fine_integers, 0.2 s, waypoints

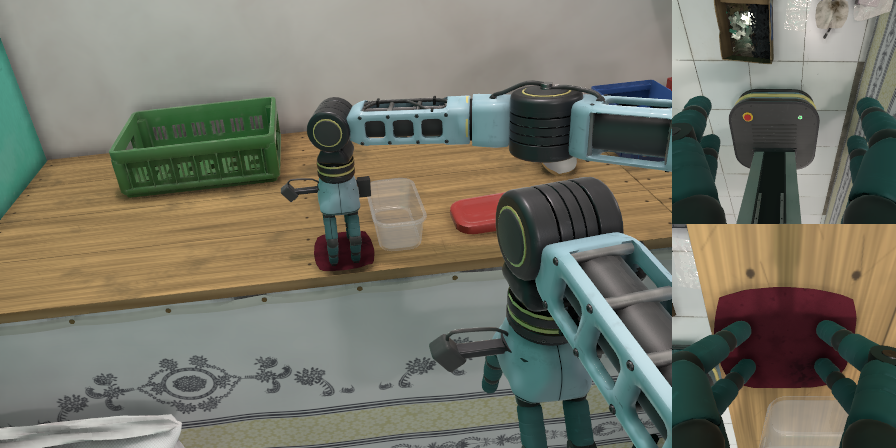R 550 -545 15, 1 0 -100, 3 -100 0, 51, tips 19 -34 131, 19 34 131, -19 35 131, -19 -34 131. L 409 -45 120, 0 0 -100, 0 -100 0, 112, tips 19 66 131, 19 -66 131, -19 -66 131, -19 66 131. Camera 571 305 581, -1 -85 -52, -99 7 -9
55007,-54523,1525,31386,403,202,5142,1857,-3382,13102,1857,3379,13079,-1857,3550,13121,-1857,-3383,13107,40864,-4516,12043,-31393,-10,27,11170,1857,6610,13104,1857,-6607,13105,-1857,-6607,13105,-1857,6613,13102

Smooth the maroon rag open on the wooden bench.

54802,-54298,1269,31433,270,-36,5200,1857,-3429,13101,1857,3418,13083,-1857,3442,13118,-1857,-3644,13151,40868,-4518,12051,-31398,-19,9,11170,1857,6610,13104,1857,-6607,13105,-1857,-6607,13105,-1857,6613,13102
